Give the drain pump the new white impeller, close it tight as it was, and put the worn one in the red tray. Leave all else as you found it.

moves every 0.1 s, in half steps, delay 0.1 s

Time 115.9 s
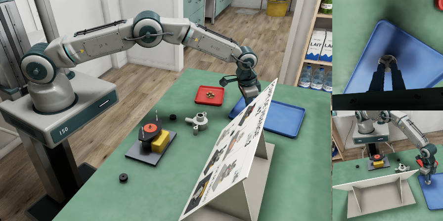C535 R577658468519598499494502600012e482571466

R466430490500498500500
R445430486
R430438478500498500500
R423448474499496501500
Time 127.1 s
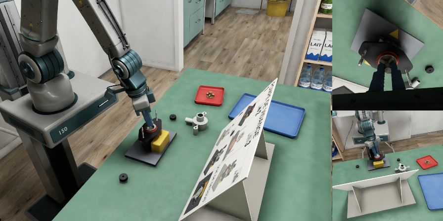C535 R480641431520598501482502598012e425508443

R500526500
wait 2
R500524500
R500520500
R500518500
R500514500
R500510500
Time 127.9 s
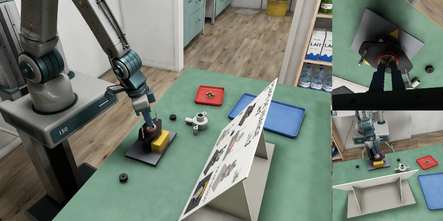C535 R480641431520598501482502598012e425508443

R501506501
hold
R501504501
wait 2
R501504501500498500509
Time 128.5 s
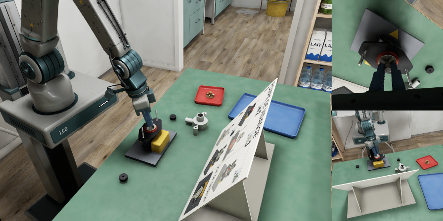C535 R480641431519598501482502598012e425508444

hold
R501504501500498500509
R501504501500500500509
R503502500500500500509
R501500499500500500509
R500498500500500500509
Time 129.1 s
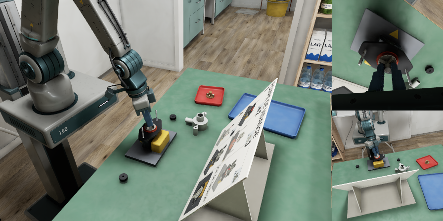C535 R480641431519598501482502598013e425508444

hold
R500496500500500500509
R500494500
R500494500501500499509
R500496500500500497509
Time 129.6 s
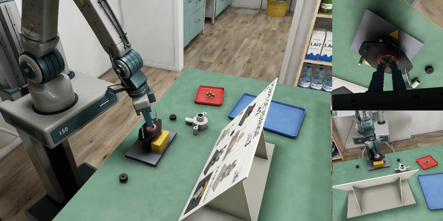C535 R480641431518598501482502598014e425508444

R500496500500500500509
R500496500500500500500
hold
R500498500
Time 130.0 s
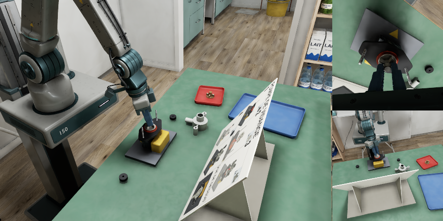C535 R480641431519598501482502598014e424508444

R500498500500500500516
hold
hold
hold
R499486499500500500512
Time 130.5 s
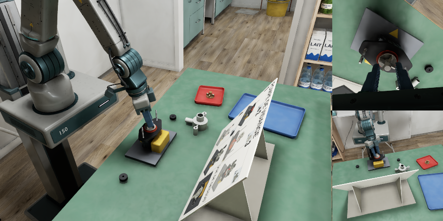C535 R480640431519598501482502598030e424508444

R499470499
R500452500
R504442502500502500500
R521442511500508503500
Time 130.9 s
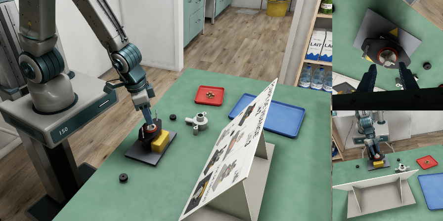C535 R480635431519598501482502598042e420505447

R540452522500516508500
R559472530500524511500
R567490536500528511500
R570502539500530511500
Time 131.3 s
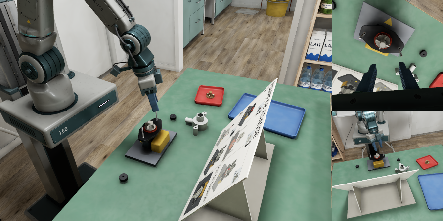C535 R487625435515599499492502600042e418504452

R571506540500530511500e569526523
R571510540501528510500
R568514540501526510500
R567528536501524507500
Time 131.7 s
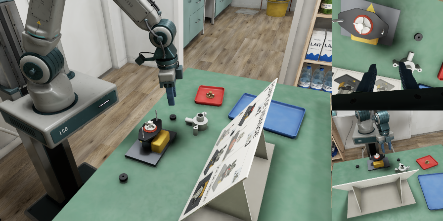C535 R501626443506600497512502599042e432509456

R565540535503522506500
R563544534501520504500
R561542533501520504500
R557546531503520503500
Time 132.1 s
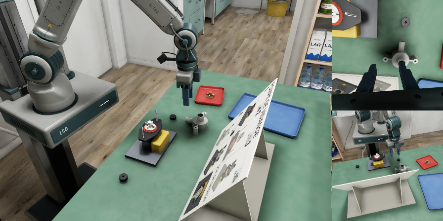C535 R515633450500600498528502596042e446518460

R552554526503518503500
R535564517501510501500
R514570509500504500500
R501566504
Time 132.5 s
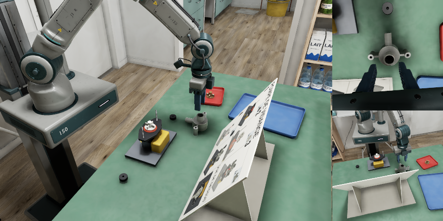C535 R525644456497600499539502592042e459528462

R498558504
R501544504
R500532503
hold
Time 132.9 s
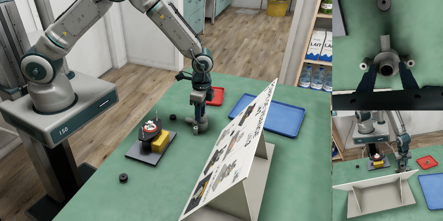C535 R525656457497600499540502592042e464535463

R500506500
R500500500
hold
hold
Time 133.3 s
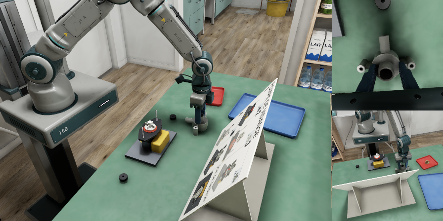C535 R525658457498600499540502592042e465536463

R502498496
R502500493
R500500494
hold
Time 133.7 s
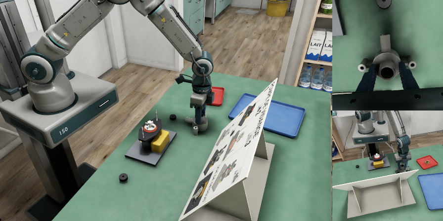C535 R526658456498600499540502592042e465536462

hold
hold
R500500497500500500460
R499500499500500500460
R500500500500500500466
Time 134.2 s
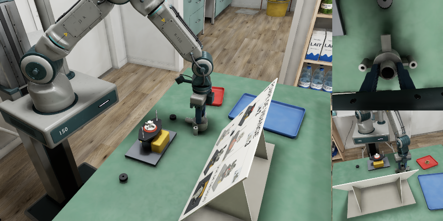C535 R525658456498600499540502592034e465536462

hold
hold
hold
R500484500
R499466499
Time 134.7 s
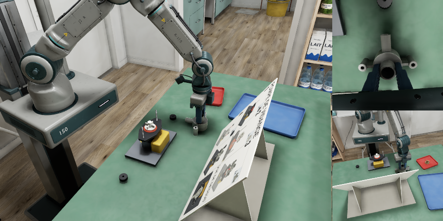C535 R526658456498600499540502592028e465536462

R497446497
R496434496
R493424496
R487416495
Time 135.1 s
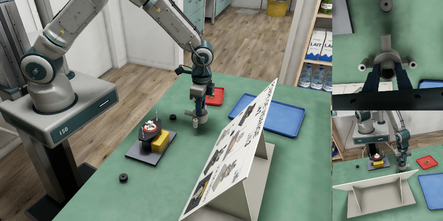C535 R525647456498600499540502592028e461531462

R476416492
R468418489
R462424483501502501500
R458430476
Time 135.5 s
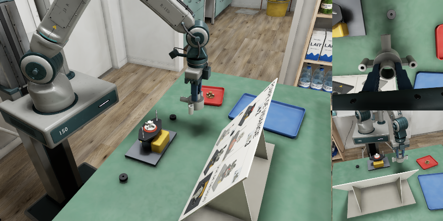C535 R520630454498600499540502592028e450521462

R444448467
R430466461
R423484457
R423494457
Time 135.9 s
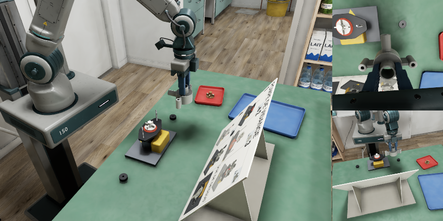C535 R508620447498600500541501591028e438512459

R425498458
R422498461
R423500459
R428502458
